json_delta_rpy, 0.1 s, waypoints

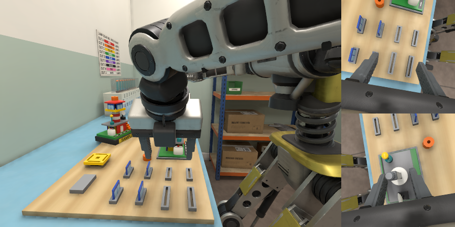R 381 -23 99, -2 50 -87, 100 4 0, 42. L 379 230 123, 1 -50 -87, -100 -3 0, 72. Base. Camera 349 543 274, 8 -97 -22, -100 -8 0

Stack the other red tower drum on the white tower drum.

{"right": {"position": {"x": 0.1, "y": -18.0, "z": 17.0}, "rotation": {"roll": 0.0, "pitch": 0.0, "yaw": -0.5}}, "left": {"position": {"x": -0.1, "y": -0.1, "z": 0.0}, "rotation": {"roll": -0.2, "pitch": -0.1, "yaw": 0.1}}}
